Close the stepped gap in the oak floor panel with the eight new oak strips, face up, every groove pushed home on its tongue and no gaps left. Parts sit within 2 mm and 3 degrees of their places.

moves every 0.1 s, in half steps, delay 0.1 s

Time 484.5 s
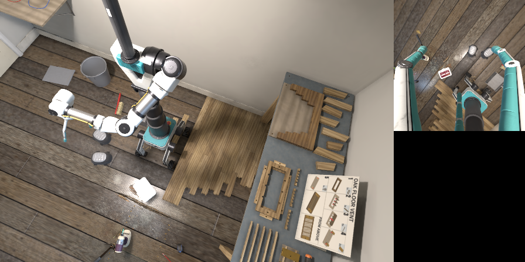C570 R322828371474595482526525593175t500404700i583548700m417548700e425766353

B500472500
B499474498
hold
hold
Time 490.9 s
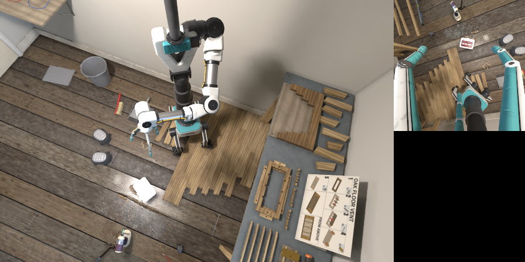C570 R441828349489595471467524591175t500404700i583548700m417548700e550769390

hold
hold
hold
R474472530
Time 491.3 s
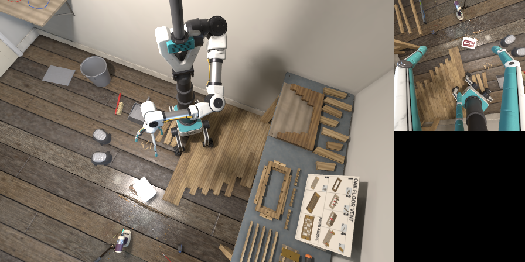C570 R445828348489595470466524591175t500404700i583548700m417548700e555769394

R474472532
hold
R478470531
hold
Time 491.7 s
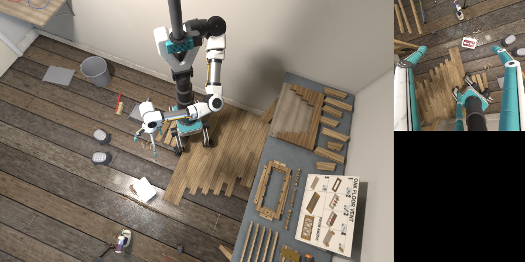C570 R444828348490595470465524591175t500404700i583548700m417548700e554769393

hold
R482470531 B503499501
B513494505
B525488510
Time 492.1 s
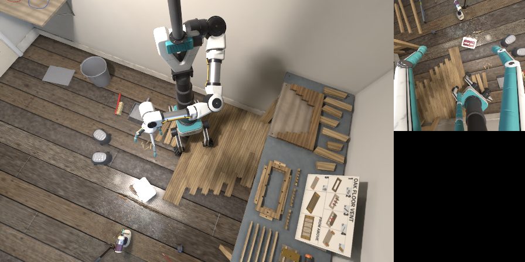C570 R445828348490595471465524590175t500404700i583548700m417548700e554769394

R486466538 B531485512
B525488509
hold
R483476518
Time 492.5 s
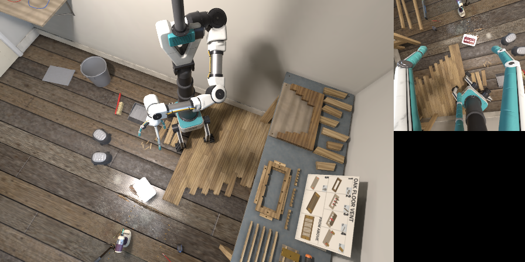C570 R451827359490595470462525589175t500404700i583548700m417548700e558769406

R475484509
R470484515
R470480523
R473476524495510507500
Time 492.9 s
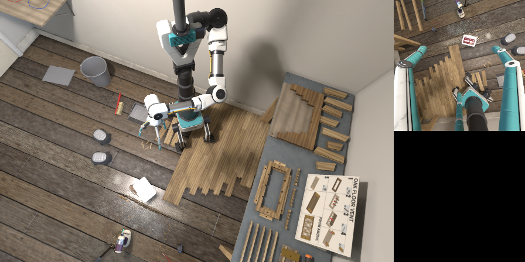C570 R450827358490595469463525590175t500404700i583548700m417548700e558769406

R476476524
hold
hold
hold
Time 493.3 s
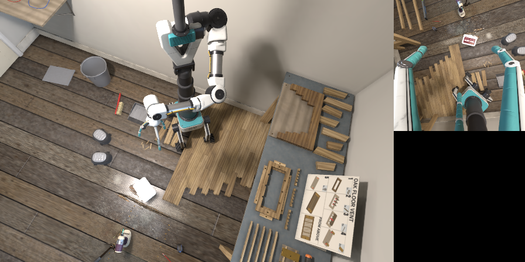C570 R450828358491595470462525589175t500404700i583548700m417548700e558768406

hold
R481474525 B500499497
B499493487
B496483470
B493473453
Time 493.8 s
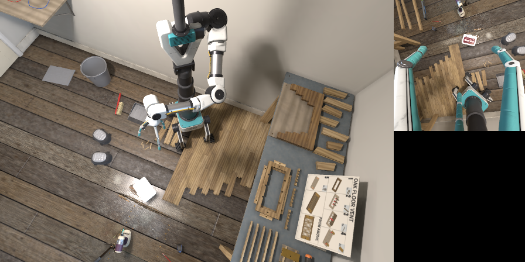C570 R449828359491595470464525590175t500404700i583548700m417548700e558768406

R497466535 B492466440
R506464538 B492463433
R506464536 B491463431
R505468532492516512500 B491466436
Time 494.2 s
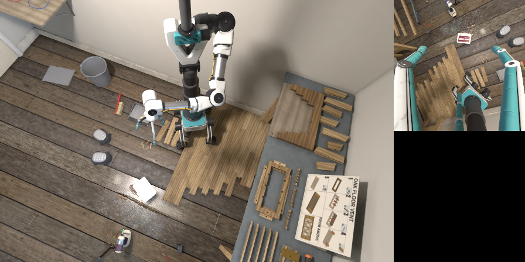C570 R445828369487595473477524594175t500404700i583548700m417548700e560768399

B493472446
R494472530 B495480461
B498490479
R479472537
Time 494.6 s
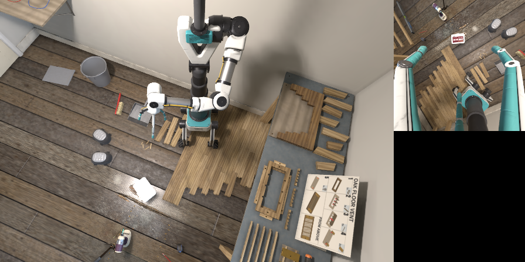C570 R445828380481595474493525597175t500404700i583548700m417548700e562769392

R478472540
R474472540
R480474539
R486472538
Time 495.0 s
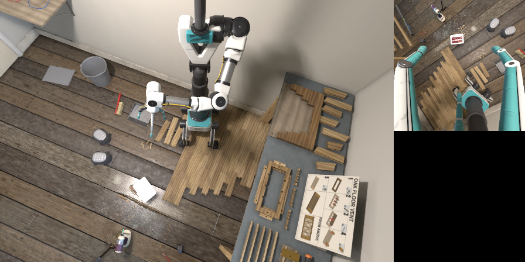C570 R443828381481595474494525597175t500404700i583548700m417548700e561768392

hold
hold
R494468536
R496468536
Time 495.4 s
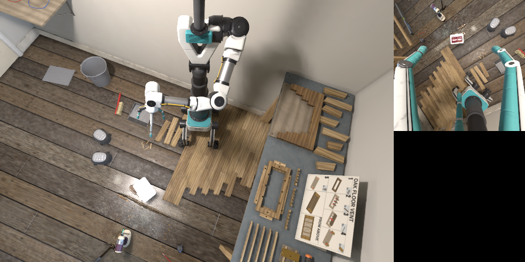C570 R442828382482595474494525597175t500404700i583548700m417548700e560768392

hold
hold
hold
B499499498
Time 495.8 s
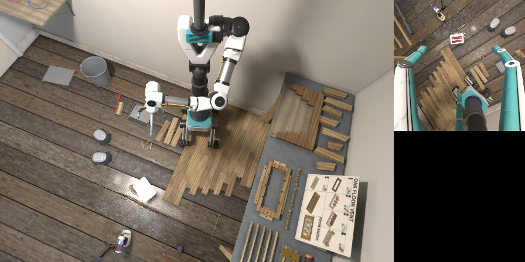C570 R443828382482595474494525597175t500404700i583548700m417548700e561768392

B495496488
B488491471
B480485453
R501470531 B474481440
